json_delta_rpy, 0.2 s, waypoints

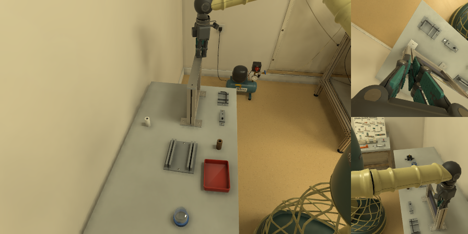R 788 -456 259, 1 0 -100, -48 88 0, 8. Base. Camera 530 510 799, 28 -65 -71, -93 -36 -3

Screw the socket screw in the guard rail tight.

{"arm": {"position": {"x": -2.3, "y": 6.1, "z": 1.3}, "rotation": {"roll": 0.2, "pitch": 0.1, "yaw": -25.5}, "grip": 0.00}, "base": {"forward": -0.4, "left": 0.0, "turn_left": 0.0}}
